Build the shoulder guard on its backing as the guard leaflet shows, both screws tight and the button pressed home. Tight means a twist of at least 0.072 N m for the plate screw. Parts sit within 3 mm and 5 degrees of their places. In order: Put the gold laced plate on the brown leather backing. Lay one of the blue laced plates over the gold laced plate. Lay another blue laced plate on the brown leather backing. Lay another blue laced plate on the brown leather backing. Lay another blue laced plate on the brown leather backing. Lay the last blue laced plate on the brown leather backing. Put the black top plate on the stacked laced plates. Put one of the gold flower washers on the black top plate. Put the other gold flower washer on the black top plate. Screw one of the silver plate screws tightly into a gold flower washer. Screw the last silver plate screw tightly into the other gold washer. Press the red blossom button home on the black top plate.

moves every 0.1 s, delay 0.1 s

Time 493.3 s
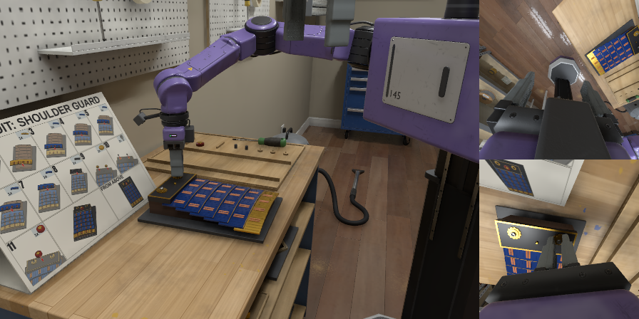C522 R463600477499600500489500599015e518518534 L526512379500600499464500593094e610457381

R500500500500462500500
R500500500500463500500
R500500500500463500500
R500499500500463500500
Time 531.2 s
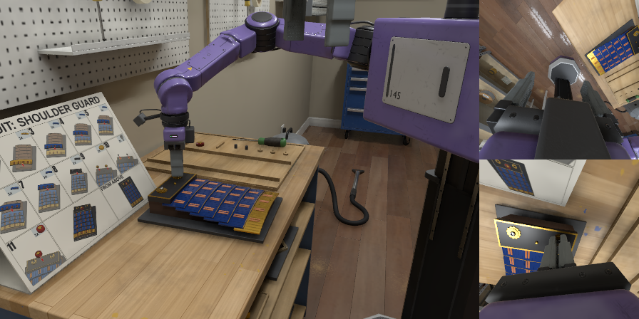C522 R463601477499600500500500600008e518516533 L526512379500600499464500593094e610457381

R500500500500549500500
R500500500500549500500
R500500500500549500500
R500500500500548500500
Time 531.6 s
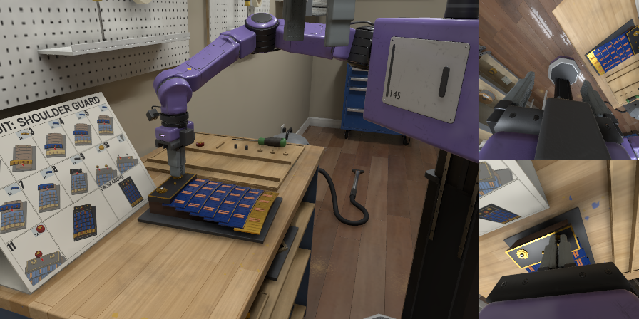C522 R463601477499600501557500582008e518516533 L526512379500600499464500593094e610457381

R500500500500548500500
R500500500500548500500
R500500500500549500500
R500500500500549500500
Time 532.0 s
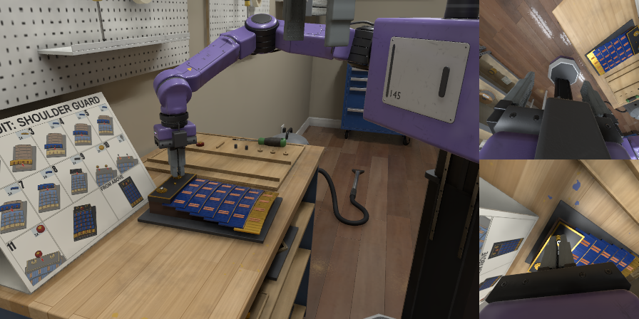C522 R463601476500600501593500536008e518517533 L526512379500600499464500593094e610457381

R500500500500549500500
R500500500500548500500
R500500500500548500500
R500500500500548500500
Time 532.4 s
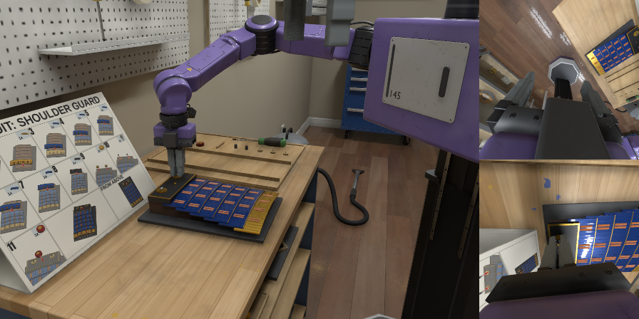C522 R463601476500600501597500477008e518518534 L526512379500600499464500593094e610457381

R500500500500540500500
R500500500500524500500
hold
hold
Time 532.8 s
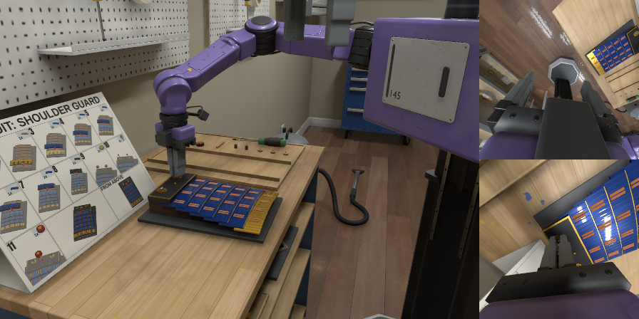C522 R463601476501600501579500438008e518518534 L526512379500600499464500593094e610457381

hold
R500500500500500500508
hold
hold
hold
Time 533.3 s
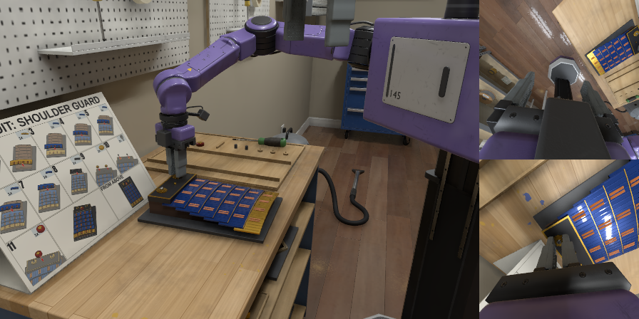C522 R463601476501600501578500438016e518518534 L526512379500600499464500593094e610457381

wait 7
R500500500500493500500
R500500500500481500500
R500500500500469500500
R500499500500464500500
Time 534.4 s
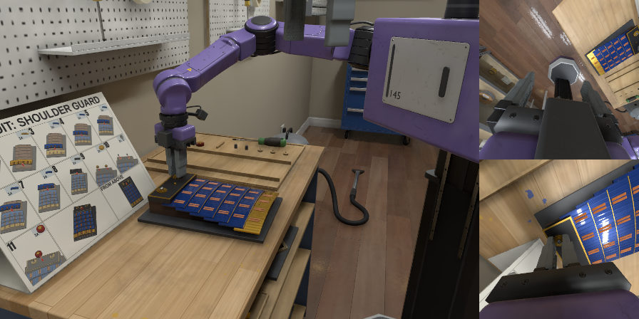C522 R463601476501600501586500449016e518518534 L526512379500600499464500593094e610457381

R501499500500462500500
R501500500500463500500
R501500500500463500500
R500500500500463500500
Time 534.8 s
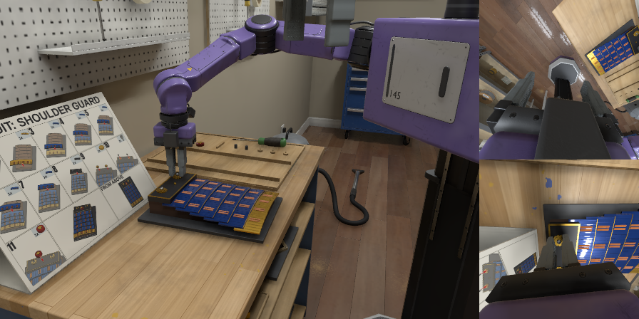C522 R463601476500600501600500493016e518518534 L526512379500600499464500593094e610457381

R500500500500462500500
R500500500500462500500
R500500500500462500500
R500499500500462500500
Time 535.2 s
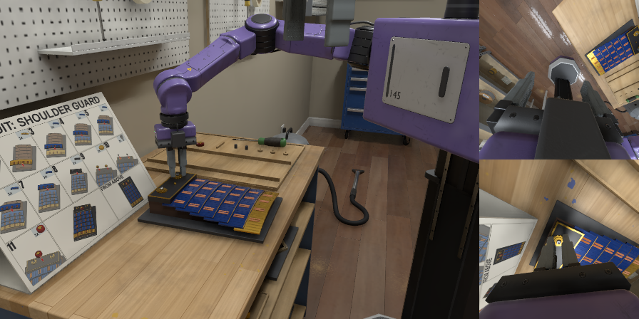C522 R463601476500600501592500538016e518517533 L526512379500600499464500593094e610457381

R500500500500463500500
R500500500500463500500
R500500500500463500500
R500500500500462500500
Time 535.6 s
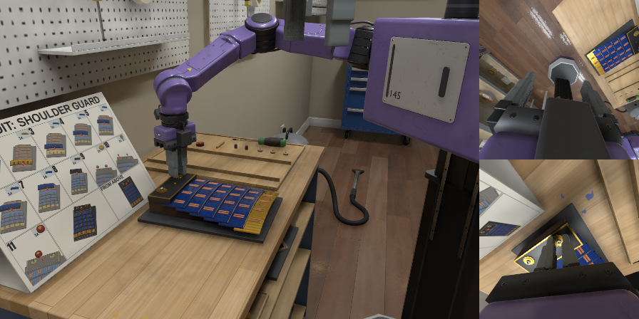C522 R463601477499600501565500576016e518516533 L526512379500600499464500593094e610457381

R500500500500462500500
R500500500500462500500
R500499500500463500500
R500500500500463500500
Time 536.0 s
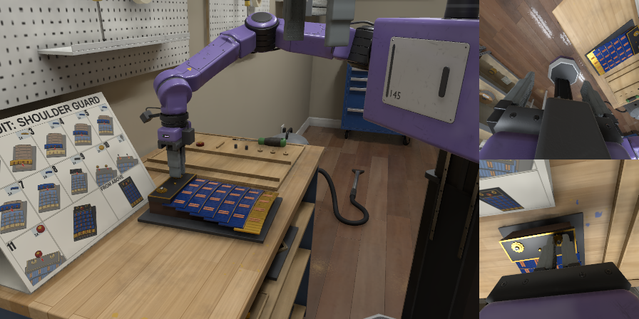C522 R463601477499600500524500597016e518516533 L526512379500600499464500593094e610457381

R501500500500463500500
R501500500500462500500
R500499500500462500500
R500500500500462500500
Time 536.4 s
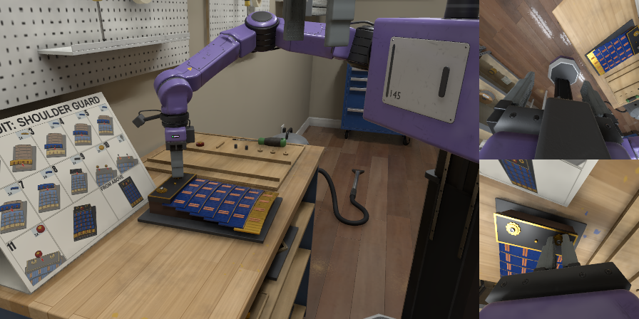C522 R463601477499600500478500598016e518515533 L526512379500600499464500593094e610457381

R500500499500463500500
R500500499500463500500
R500499499500463500500
R500499500500469500500
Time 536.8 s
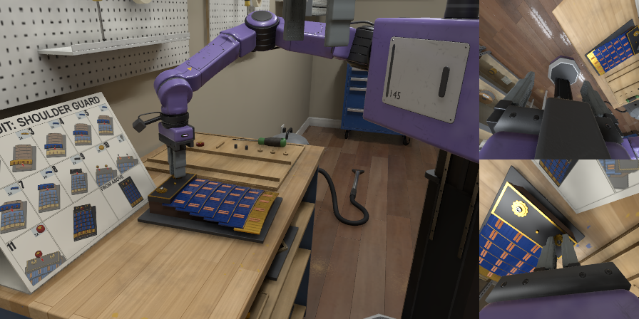C522 R463601477499600499437500578016e518515533 L526512379500600499464500593094e610457381

R500500500500482500500
R500500501500493500500
hold
hold
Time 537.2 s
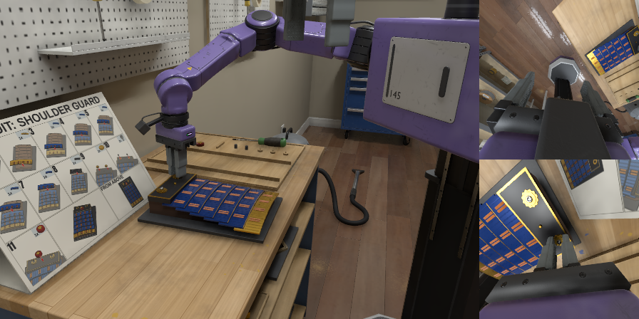C522 R463601477499600499421500562016e518515533 L526512379500600499464500593094e610457381

R500500500
hold
hold
R500500500500500500496
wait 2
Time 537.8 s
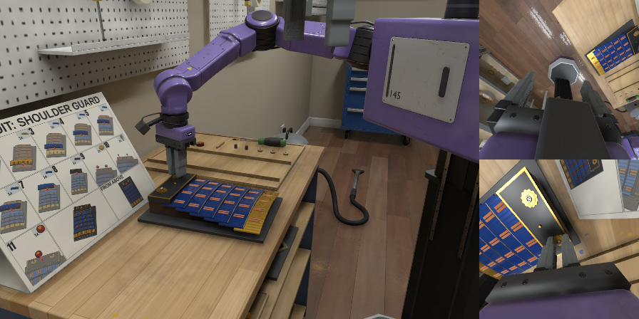C522 R463601477499600499421500562012e518515533 L526512379500600499464500593094e610457381

R500500500500500500497
hold
R500500500500500500497
hold
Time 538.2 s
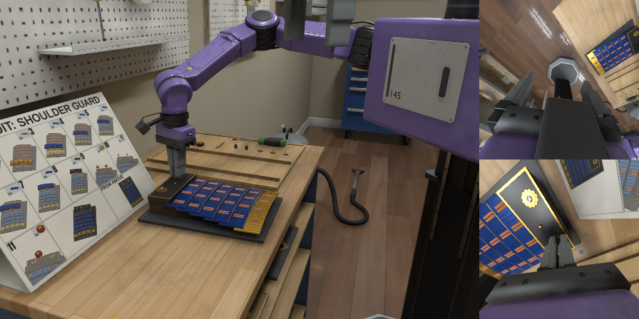C522 R463601477499600499421500562009e518515533 L526512379500600499464500593094e610457381

hold
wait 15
R500500500500509500500
R500500500500525500500
R500500500500539500500
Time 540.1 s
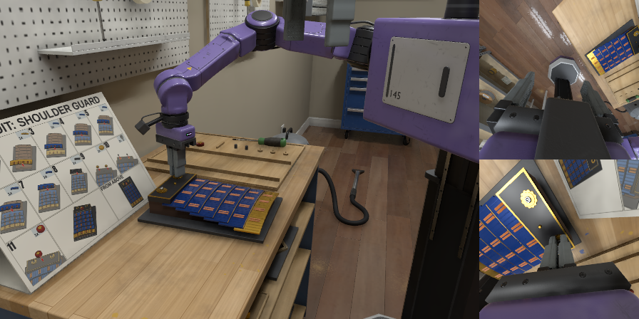C522 R463601477499600499423500563008e518515533 L526512379500600499464500593094e610457381

R500500500500547500500
R500500500500548500500
R500500500500549500500
R500500500500548500500
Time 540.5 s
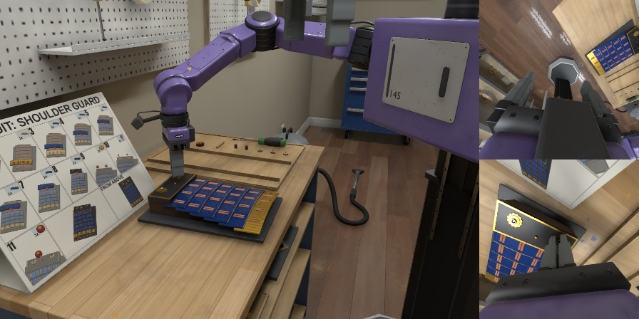C522 R463601477499600500471500596008e517515533 L526512379500600499464500593094e610457381

R500500500500549500500
R500500500500548500500
R500500500500549500500
R500500500500548500500
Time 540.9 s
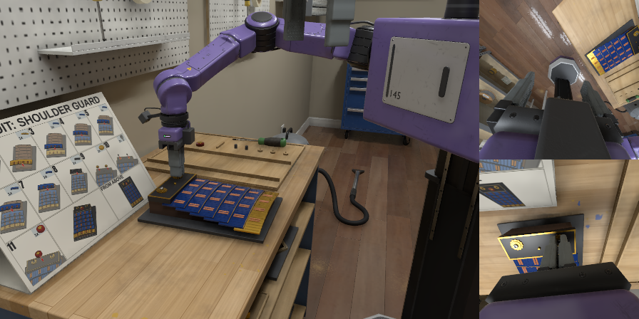C522 R463601477499600500530500595008e517516533 L526512380500600499464500593094e610457381

R500500500500548500500
R500500500501548500500
R500500500501549500500
R500500500500549500500
